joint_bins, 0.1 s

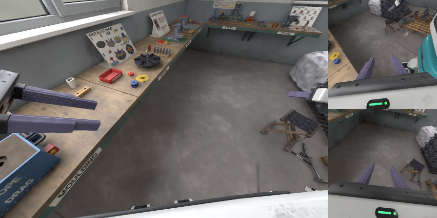R joints 47 106 -68 97 -121 21 48, 469 -693 168, 73 -34 -59, -42 -91 0, 60. L joints 50 86 -21 140 -58 61 -13, 326 145 312, 28 -71 -64, -93 -37 0, 60. Torso joints 347. Base. Head -6 48. Camera 146 -8 514, 66 -7 -75, -10 -99 0

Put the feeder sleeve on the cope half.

128 128 128 128 128 128 128 120 128 128 128 128 128 128 128 119 128 146 128 128 128 128
